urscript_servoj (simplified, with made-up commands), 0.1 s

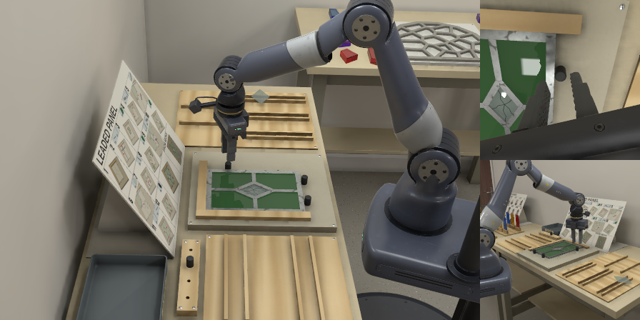R joints -3 38 79 0 63 -36, 546 27 56, 0 0 -100, 63 -78 0, 28. Torso joints 455. Base. Camera 162 1225 966, 23 -77 -60, -95 -31 4
servoj([-0.0536, 0.6578, 1.3838, 0.0018, 1.0957, -0.6289])
rq_move(190)
set_torso([0.455])
set_base([0.000, 0.000, 0.0000])

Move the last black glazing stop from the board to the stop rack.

servoj([-0.0540, 0.6716, 1.3940, 0.0019, 1.0717, -0.6286])
set_base([0.000, 0.000, 0.0005])
